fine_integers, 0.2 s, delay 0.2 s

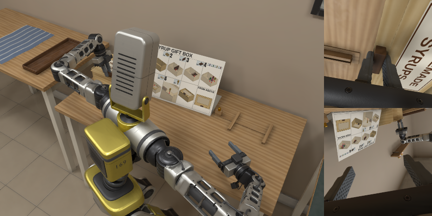R 337 -214 160, 17 99 -4, -99 17 0, 90. L 256 593 126, 10 -24 -97, 93 37 0, 17. Base. Camera -369 -726 1150, 45 59 -67, 79 -61 0
33667,-21397,16011,-11079,13112,10680,9009,25566,59341,12591,16384,24106,-2126,1732,0,0,0

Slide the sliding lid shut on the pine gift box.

33689,-21382,16009,-11080,13116,10681,9009,26516,59711,12493,16377,24107,-2118,34,-2,-5,-3
